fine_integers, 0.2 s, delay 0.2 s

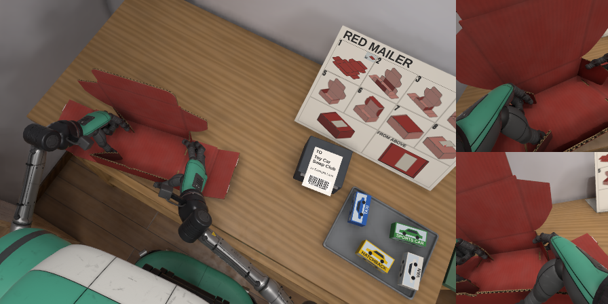R 409 172 51, 13 77 -63, 99 -15 2, 96, tips 16 -21 117, 27 113 118, 3 124 114, -13 115 116, -28 111 98. L 411 340 42, 3 -37 -93, -100 -9 0, 42, tips 15 -8 126, 15 -84 128, 6 -44 66, -10 -41 59, -21 -40 53. Base. Camera 200 -77 960, 31 13 -94, 43 -90 2
40894,17203,5149,-18263,-15925,-8960,9600,1582,-2141,11730,2705,11337,11843,311,12437,11419,-1264,11536,11644,-2806,11110,9753,41118,33988,4204,21124,-19206,4082,4153,1458,-752,12630,1490,-8397,12786,634,-4413,6644,-985,-4107,5901,-2117,-4016,5342,0,0,0

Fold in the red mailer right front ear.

41022,17240,4310,-18306,-15711,-8572,9600,1562,-2137,11733,2096,11532,11796,412,11791,11777,-1225,11526,11648,-2805,11123,9777,40269,39276,4705,20369,-18645,5094,0,1772,-5435,11378,1944,-4069,11480,633,-4419,6470,-1017,-4259,5675,-2127,-4127,5212,18,2,-1
